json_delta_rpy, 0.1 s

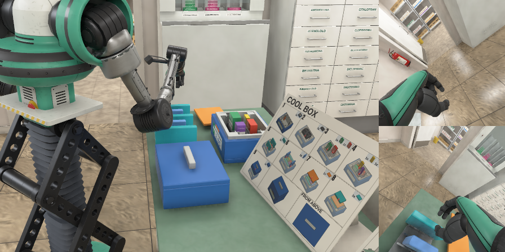R 480 -64 147, 0 0 -100, 73 68 0, 23, tips 16 29 123, 23 67 125, 6 66 124, -10 40 65, -21 39 58. L 381 545 172, 0 0 -100, -70 -71 0, 11, tips 16 -28 124, 15 -66 126, 6 -43 74, -10 -40 66, -21 -40 60. Base. Camera -587 -923 630, 74 53 -41, 59 -81 1

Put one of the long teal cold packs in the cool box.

{"right": {"grip": 0.32}, "left": {"grip": 0.11}}
